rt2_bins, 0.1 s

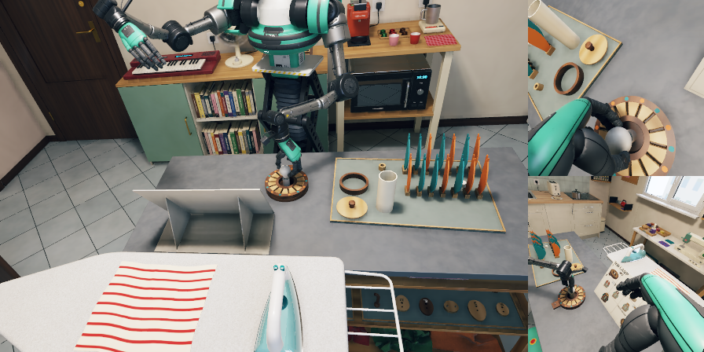R 533 -213 1339, -34 26 -90, 59 81 1, 96, tips 15 -12 123, 21 106 124, 4 106 125, -13 107 122, -28 104 102. L 448 180 877, 0 -38 -93, -2 -93 38, 37, tips 15 -23 124, 24 -74 125, 6 -76 125, -10 -40 60, -21 -40 55. Base. Camera 1414 710 1764, -65 -42 -63, -45 88 -13

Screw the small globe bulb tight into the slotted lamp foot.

0 128 128 128 128 128 128 0 128 128 128 128 128 128 128 128 128 128 128 128 128 128 128 128 128 127 128 128 86 197 128 127 128 128 128 128 128 129 128 128 128 128 128 128 128 128 128 128
